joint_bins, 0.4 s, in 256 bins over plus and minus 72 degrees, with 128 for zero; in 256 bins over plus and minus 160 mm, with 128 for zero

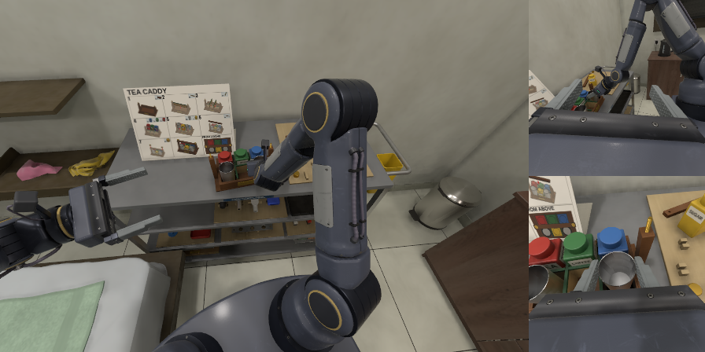R joints -11 38 -13 119 32 -39 153, 570 -239 93, 80 -21 -56, -25 -97 0, 56. L joints -2 7 -18 121 68 83 38, 364 96 329, 11 -99 -7, -98 -9 -20, 110. Torso joints 523. Base. Camera 43 -30 692, 58 -25 -77, -39 -92 0

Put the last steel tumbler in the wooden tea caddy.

128 128 128 128 128 128 128 169 128 128 128 128 128 128 128 255 128 128 128 128
